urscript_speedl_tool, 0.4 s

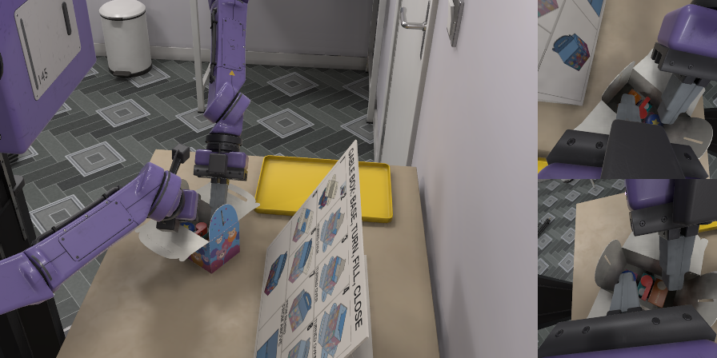R -162 754 916, 8 75 65, 99 0 -12, 0. L -97 754 907, -8 75 -65, -99 0 13, 0. Base. Camera 837, 0 59 81, 100 0 0

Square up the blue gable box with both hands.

speedl(in_tool([-0.015, -0.004, -0.013, 0.00, 0.00, 0.00]), a=5) # right
rq_move(254) # right
speedl(in_tool([-0.015, -0.004, -0.012, 0.00, 0.00, 0.00]), a=5) # left
rq_move(254) # left
set_base([0.000, 0.000, 0.000])
